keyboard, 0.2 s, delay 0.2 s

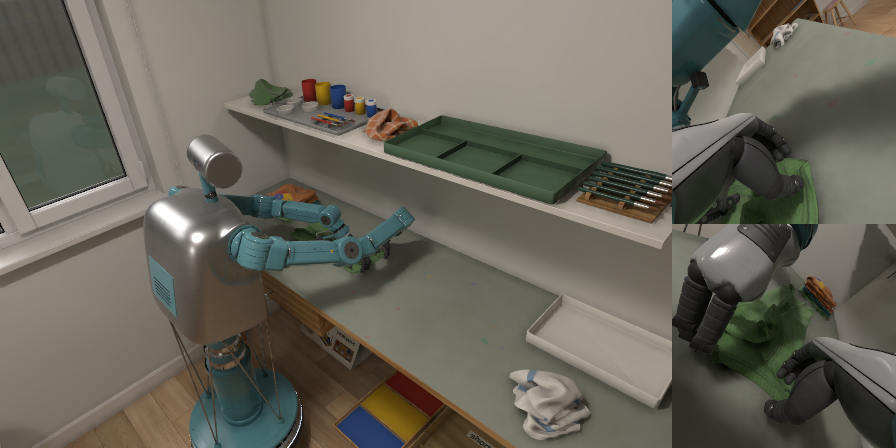R 83 1056 1470, 0 100 0, -65 0 76, 36, tips 15 21 124, 21 72 126, 4 73 125. L -17 1055 1391, 0 100 1, -87 -1 49, 34, tips 15 -22 124, 21 -71 125, 4 -72 125. Base. Camera 1875, -5 52 85, 100 9 0

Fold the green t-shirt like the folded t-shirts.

R> f1 index 0 1 0 L> f2
